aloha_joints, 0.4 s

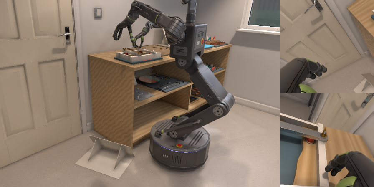R joints 94 44 -92 91 104 -55 -4, 530 -117 915, -11 9 -99, 64 77 0, 35, tips 15 39 124, 21 89 125, 4 89 126, -14 57 120, -29 92 108. L joints 67 121 -38 126 110 -71 14, 283 432 1057, 0 0 -100, -100 0 0, 96, tips 15 12 123, 21 -106 124, 4 -106 125, -13 -107 122, -28 -104 102. Torso joints 324. Base. Camera -586 1580 1254, 50 -78 -37, -83 -55 3
[1.164, 2.112, -0.669, 2.191, 1.915, -1.247, 0.251, 1.00, 0.015, 0.012, 0.123, 0.021, -0.106, 0.124, 0.004, -0.106, 0.125, -0.013, -0.107, 0.122, -0.028, -0.104, 0.102, 1.648, 0.768, -1.604, 1.583, 1.817, -0.958, -0.075, 0.36, 0.015, 0.039, 0.124, 0.021, 0.089, 0.125, 0.004, 0.089, 0.126, -0.014, 0.057, 0.120, -0.029, 0.092, 0.108, 0.324, 0.000, 0.000, 0.000]

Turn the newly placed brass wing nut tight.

[1.164, 2.113, -0.670, 2.190, 1.915, -1.247, 0.250, 1.00, 0.015, 0.012, 0.123, 0.021, -0.106, 0.124, 0.004, -0.106, 0.125, -0.013, -0.107, 0.122, -0.028, -0.104, 0.102, 1.650, 0.769, -1.608, 1.588, 1.807, -0.952, -0.059, 0.20, 0.019, 0.061, 0.114, 0.021, 0.089, 0.125, 0.004, 0.089, 0.126, -0.010, 0.041, 0.111, -0.028, 0.092, 0.108, 0.324, 0.000, 0.000, 0.000]
